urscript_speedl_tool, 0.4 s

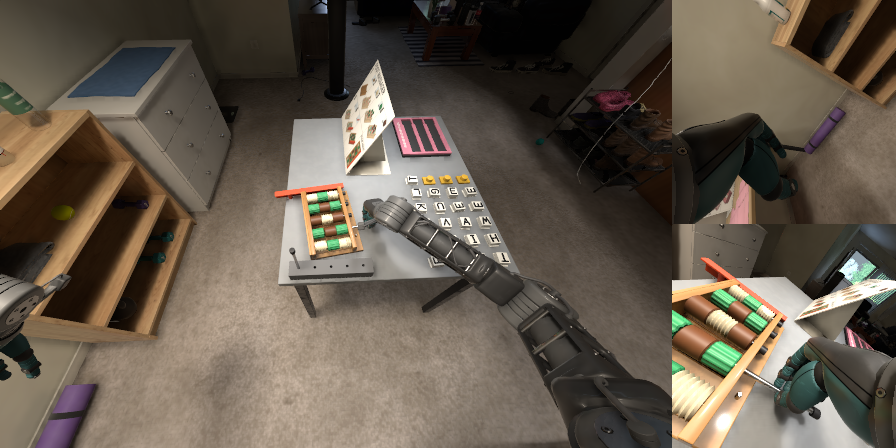R 114 654 423, 1 100 0, -17 0 98, 4, tips 15 37 124, 23 55 125, 6 56 125, -11 43 56. L -604 509 -9, 2 87 -49, 100 2 7, 21, tips 15 -21 124, 15 -72 125, 7 -44 74, -10 -41 66. Base. Head -20 57. Camera 694, 0 84 54, 100 0 0

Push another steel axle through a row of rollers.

speedl(in_tool([0.022, 0.000, 0.002, 0.00, 0.00, 0.00]), a=5) # right
rq_move(255) # right
set_thumb([0.000, 0.000, 0.000]) # right
set_index([0.000, 0.000, 0.000]) # right
set_middle([0.000, 0.000, 0.000]) # right
set_ring([0.000, 0.000, 0.000]) # right
speedl(in_tool([0.000, 0.000, 0.000, 0.00, 0.00, 0.00]), a=5) # left
rq_move(199) # left
set_thumb([0.000, 0.000, 0.000]) # left
set_index([0.000, 0.000, 0.000]) # left
set_middle([0.000, 0.000, 0.000]) # left
set_ring([0.000, 0.000, 0.000]) # left
set_base([0.000, 0.000, 0.000])
set_head([0.00, 0.00])
